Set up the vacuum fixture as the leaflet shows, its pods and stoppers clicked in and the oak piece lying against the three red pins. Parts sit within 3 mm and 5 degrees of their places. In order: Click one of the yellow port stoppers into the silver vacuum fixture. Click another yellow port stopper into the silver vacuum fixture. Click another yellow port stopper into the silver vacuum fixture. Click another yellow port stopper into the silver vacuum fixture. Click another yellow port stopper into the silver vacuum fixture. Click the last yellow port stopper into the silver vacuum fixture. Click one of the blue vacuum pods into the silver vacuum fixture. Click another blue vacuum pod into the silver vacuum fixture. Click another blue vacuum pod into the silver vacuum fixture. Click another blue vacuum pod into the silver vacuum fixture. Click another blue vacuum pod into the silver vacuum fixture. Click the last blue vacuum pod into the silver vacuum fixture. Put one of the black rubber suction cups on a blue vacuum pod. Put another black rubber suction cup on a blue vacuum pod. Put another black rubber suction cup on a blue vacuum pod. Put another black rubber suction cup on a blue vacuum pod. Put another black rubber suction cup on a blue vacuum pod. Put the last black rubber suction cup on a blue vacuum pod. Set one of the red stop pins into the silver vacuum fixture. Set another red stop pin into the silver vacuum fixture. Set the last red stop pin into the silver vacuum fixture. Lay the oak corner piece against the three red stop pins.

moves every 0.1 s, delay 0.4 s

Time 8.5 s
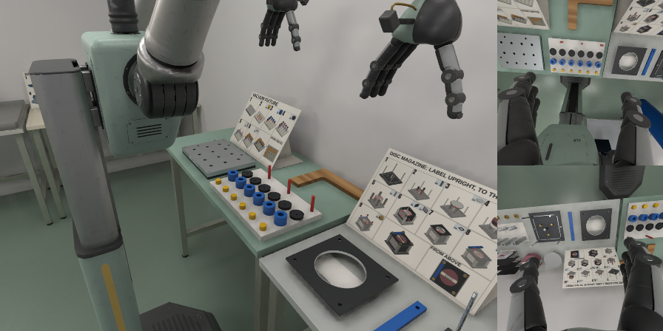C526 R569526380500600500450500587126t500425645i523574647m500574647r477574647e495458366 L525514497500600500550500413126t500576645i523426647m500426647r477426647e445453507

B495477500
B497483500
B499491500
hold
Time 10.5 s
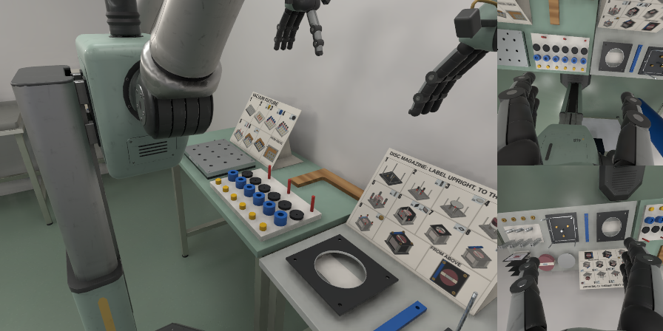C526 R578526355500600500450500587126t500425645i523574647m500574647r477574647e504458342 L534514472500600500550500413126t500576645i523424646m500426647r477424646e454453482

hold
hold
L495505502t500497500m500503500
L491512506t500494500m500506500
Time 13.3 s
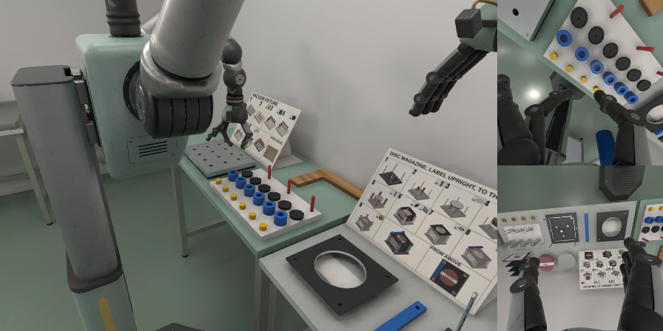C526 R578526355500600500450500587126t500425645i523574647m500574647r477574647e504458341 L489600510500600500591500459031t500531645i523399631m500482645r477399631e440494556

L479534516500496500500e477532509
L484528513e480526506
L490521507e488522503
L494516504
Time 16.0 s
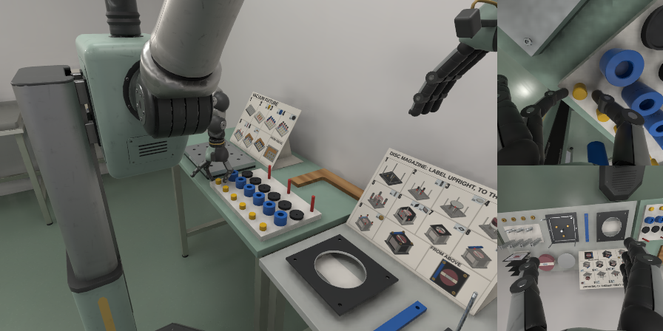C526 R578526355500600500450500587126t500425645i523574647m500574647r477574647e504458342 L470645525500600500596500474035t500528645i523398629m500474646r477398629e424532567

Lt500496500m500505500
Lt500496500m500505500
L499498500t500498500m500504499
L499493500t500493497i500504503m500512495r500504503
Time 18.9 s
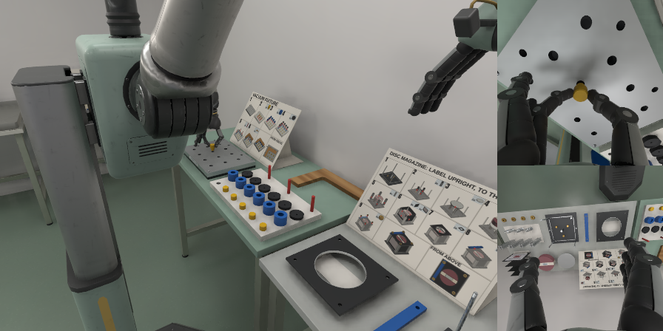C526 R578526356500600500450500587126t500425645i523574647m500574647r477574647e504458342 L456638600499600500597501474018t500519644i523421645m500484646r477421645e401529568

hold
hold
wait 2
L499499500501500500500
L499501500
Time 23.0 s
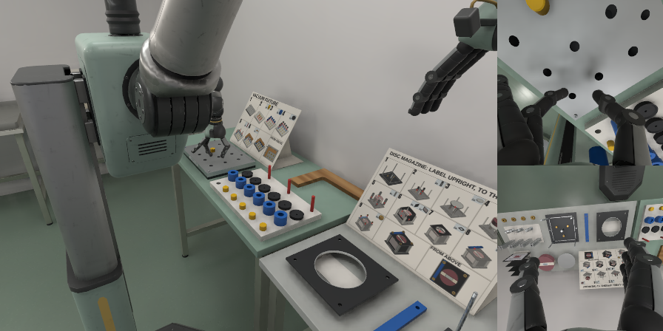C526 R578526356500600500450500587126t500425645i523574647m500574647r477574647e504458341 L465636565499600501597501474037t500529644i523398629m500474646r477398630e401528568

L512497451e534501500
L511498451499500499500e537501497
L511500451
L511502453
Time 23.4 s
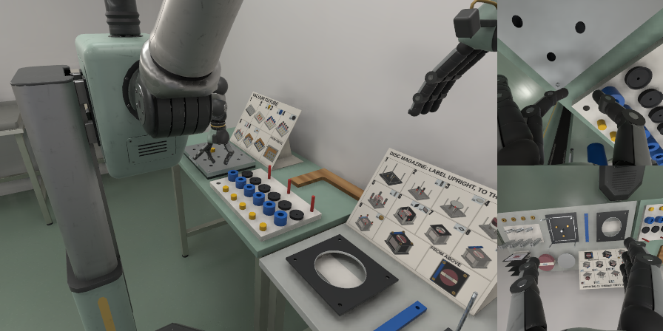C526 R578526355500600500450500587126t500425645i523574647m500574647r477574647e504458341 L470634543500600501597501474037t500529644i523397629m500474646r477399630e409528569

L509507460
L507511470
L504513482
L501512492
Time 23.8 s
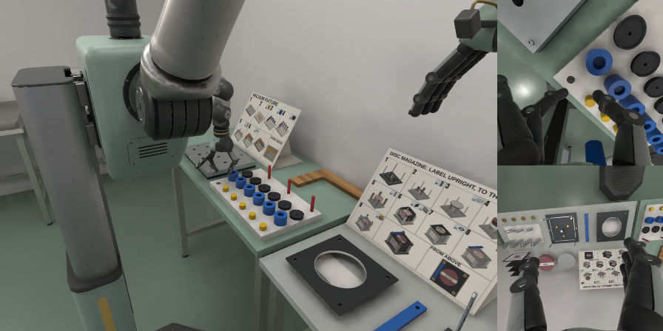C526 R578526355500600500450500587126t500425645i523574647m500574647r477574647e504459342 L476634522500600500597500474037t500529644i523397629m500474646r477399631e425529567

L499507498
hold
hold
hold
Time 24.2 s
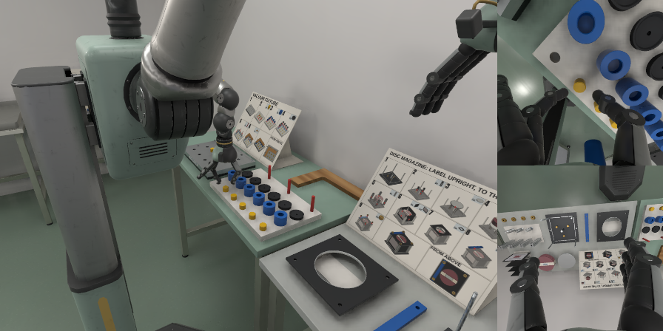C526 R579526355500600500450500587126t500425645i523574647m500574647r477574647e504458342 L479639511500600500597500474037t500529644i523397629m500474646r477399631e439533563

hold
hold
L498500501
L498500502
hold
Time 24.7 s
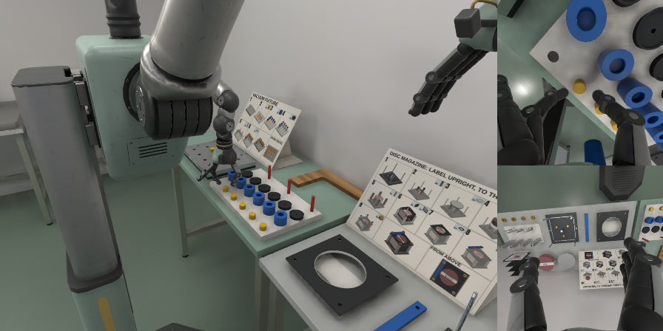C526 R578526355500600500450500587126t500425645i523574647m500574647r477574647e504458342 L479640511500600500597500474037t500529644i523397629m500474646r477399631e440535563

hold
hold
L499506499
L498512498
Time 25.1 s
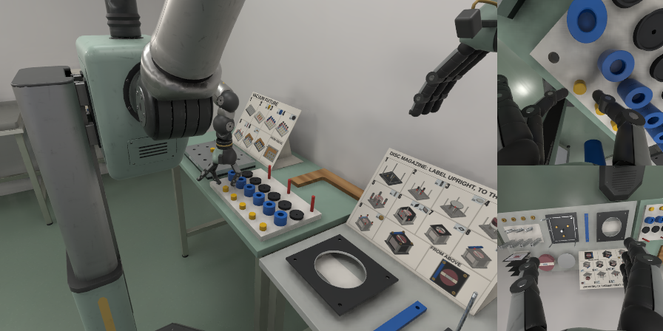C526 R578526355500600500450500587126t500425645i523574647m500574647r477574647e504458342 L479640511500600500597500474037t500529644i523397629m500474646r477399631e439535563

L498512499
L499509500m500501500r500498498
L499504500t500496500m500504500
L499502500
Lt500496500m500504500r500498498
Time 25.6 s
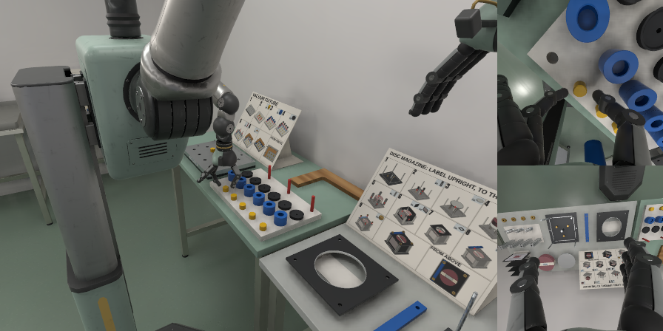C526 R578526355500600500450500587126t500425645i523574647m500574647r477574647e504458342 L479643511500600500597500474037t500529644i523397629m500474646r477399631e440536563

Lt500496500m500504500
Lt500496500m500504500
Lt500496500m500504500
Lt500496500m500504500
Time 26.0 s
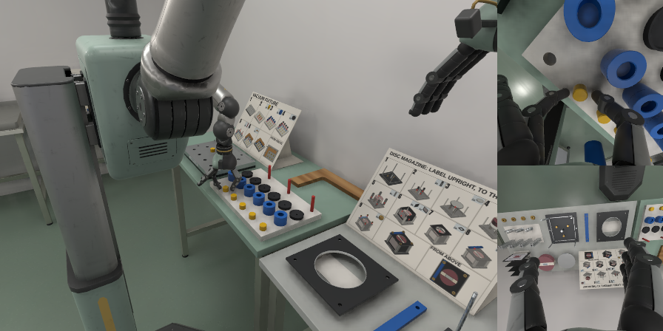C526 R578526355500600500450500587126t500425645i523574647m500574647r477574647e504458342 L479646511500600500597500474032t500526644i523397629m500477646r477399631e440538563

L499498499t500496500m500504500
L499493500t500499500m500503499
L498487501t500494498i500504503m500512496r500500499
L497479505t500488495i500506505m500520491r500503503
L496473512t500486495i500506505m500521491r500506505e488479505
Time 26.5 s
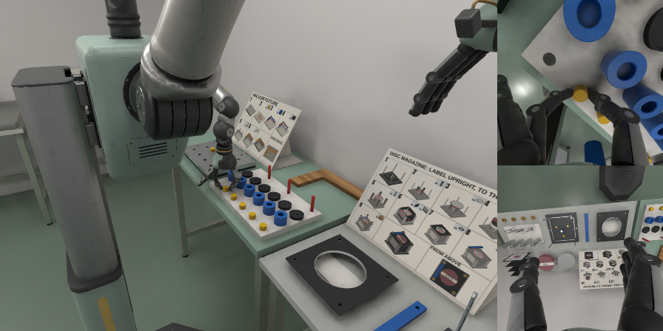C526 R578526355500600500450500587126t500425645i523574647m500574647r477574647e504458342 L479646511500600500597500474022t500521644i523397629m500481646r477400631e440538563

L494475526t500485495i500506505m500521491r500506504
L491480540t500486495i500506505r500506504
L490489547i500507505r500505503
L490494550i500507504r500507504
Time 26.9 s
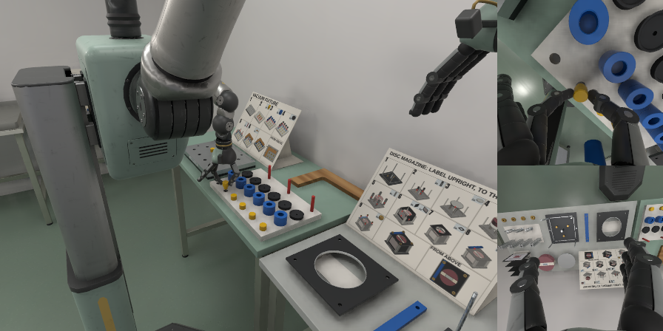C526 R578526355500600500450500587126t500425645i523574647m500574647r477574647e504458342 L478639512501600500597499474018t500520644i523402633m500484646r477403634e438535564

L489498551i500506504r500507504
L489499551501501501500i500507504r500507504
L490499550i500507504r500506503e478496500
L490499549i500504502r500505502e480496500
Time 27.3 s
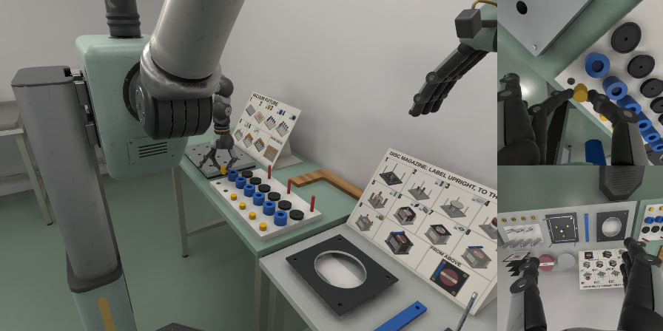C526 R578526355500600500450500587126t500425645i523574647m500574647r477574647e504458342 L475632530501600500597499474018t500520644i523409638m500484646r477410639e423528568

L490499550i500503501r500504502e483498499
L490500550
L490502549i500503501r500502501
L491504546i500503501
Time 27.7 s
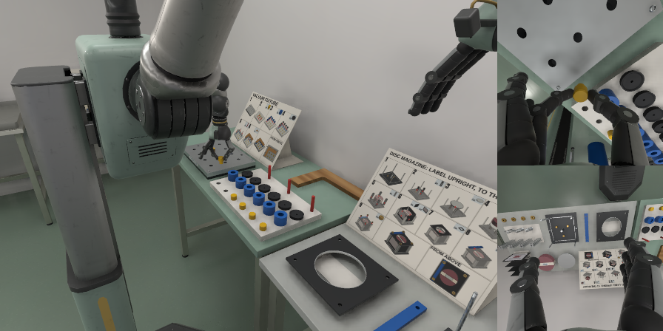C526 R578526355500600500450500587126t500425645i523574647m500574647r477574647e504458342 L471632552500600500596500473018t500520644i523417643m500484646r477418643e409527569

L492507537
L494510527
L496511515
L499509506
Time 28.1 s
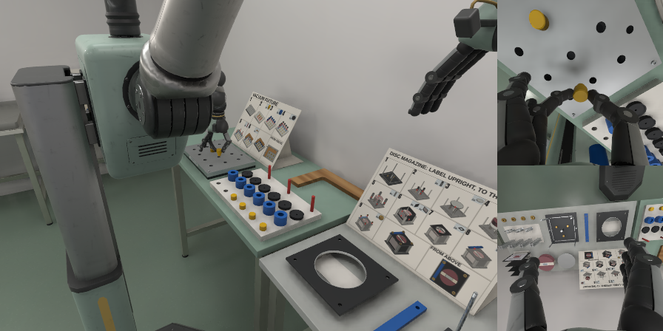C526 R578526355500600500450500587126t500425645i523574647m500574647r477574647e504458342 L467632574500600500596500474018t500520644i523420644m500484646r477422645e402527568

L499505501
hold
hold
hold
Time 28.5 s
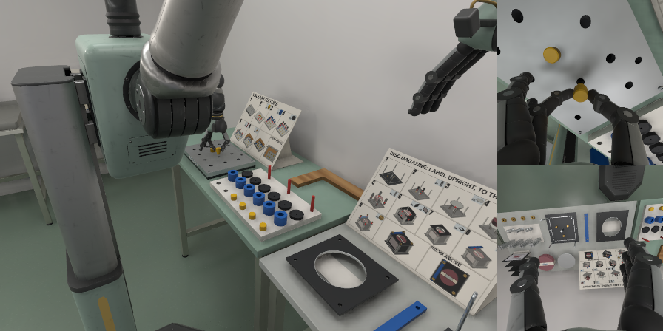C526 R578526356500600500450500587126t500425645i523574647m500574647r477574647e504458342 L465637584500600500596500473018t500520644i523422645m500484646r477422645e402529568

hold
hold
L500499499
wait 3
L499500499
L499501500
L499503500
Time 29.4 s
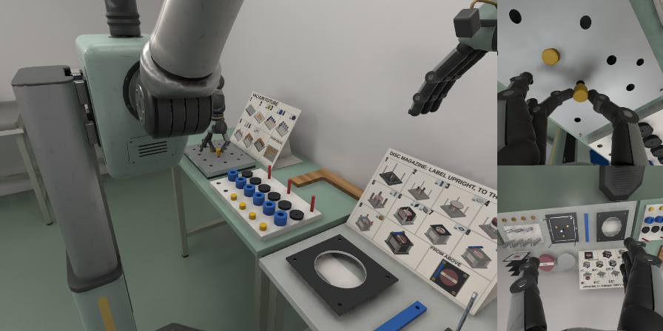C526 R578526356500600500450500587126t500425645i523574647m500574647r477574647e504458342 L465638585500600500596500474018t500520644i523422645m500484646r477422645e403529568

L499504500
L499505499
L500505499
L500505499
L499505500
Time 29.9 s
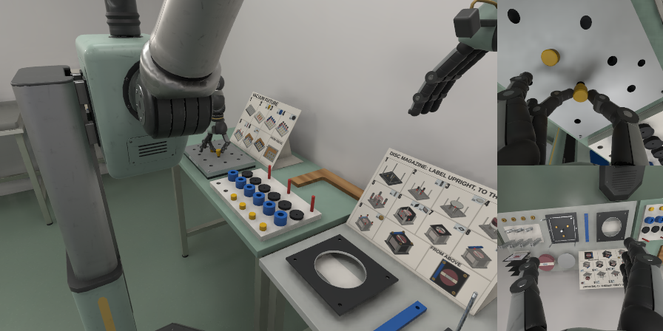C526 R578526355500600500450500587126t500425645i523574647m500574647r477574647e504458342 L465639585500600500596500474018t500520644i523422645m500484646r477422645e403529568

L499505500
L499505499
L499504499
L499504500
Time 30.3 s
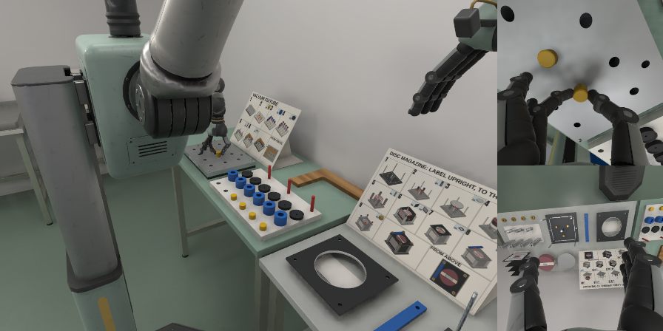C526 R578526355500600500450500587126t500425645i523574647m500574647r477574647e504458342 L465642585500600500596501474018t500520644i523422645m500484646r477422645e404530568

L499505500
L499505500
hold
hold
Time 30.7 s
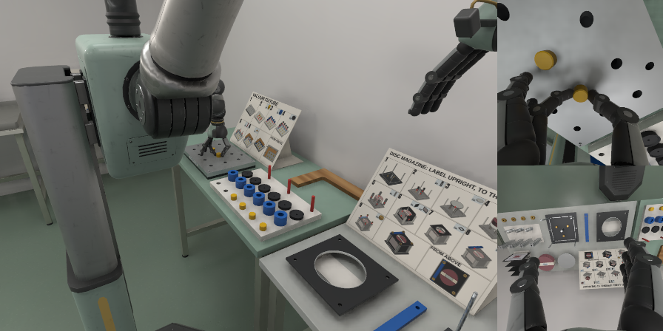C526 R578526355500600500450500587126t500425645i523574647m500574647r477574647e504458342 L465643585500600500596501474018t500520644i523422645m500484646r477422645e405531568

L499503500t500493498m500511497
L499501500t500501500m500501500
Lm500500501
Lt500501500m500500499
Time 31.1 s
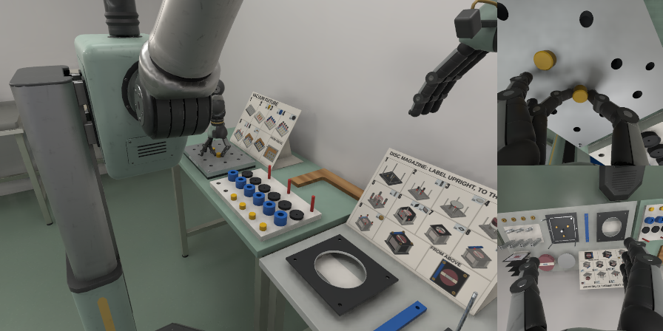C526 R578526355500600500450500587126t500425645i523574647m500574647r477574647e504458342 L465644585500600501596500474018t500519644i523422645m500483646r477422645e405531568

Lt500501500m500500499
Lt500501500m500499500
Lt500506500i500498499m500495500r500498499
L498499499t500509501i500488494m500492501r500487493
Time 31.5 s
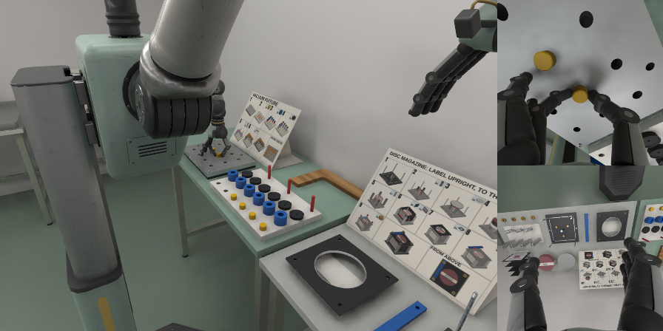C526 R578526355500600500450500587126t500425645i523574647m500574647r477574647e504458342 L465644585499600500596501474021t500521644i523422645m500482646r477422645e405531568

L499493499t500510501i500483491m500491501r500486492
L500487496t500509501i500486492r500486492
L503484486t500502501i500488491m500499500r500487491e500492501
L505484474t500499500i500495496r500490492
L509488462t500497500i500495496r500493494
L510493454m500501500
